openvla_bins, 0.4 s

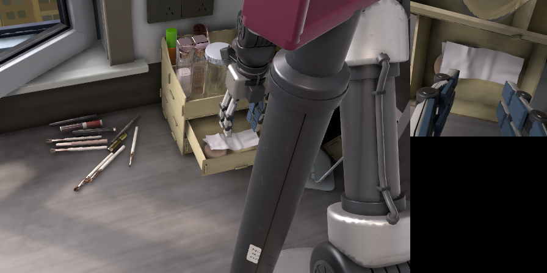R 81 -34 995, -8 66 74, 94 -19 28, 56. Camera 845, 7 -70 -71

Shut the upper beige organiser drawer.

139 157 100 132 127 129 78
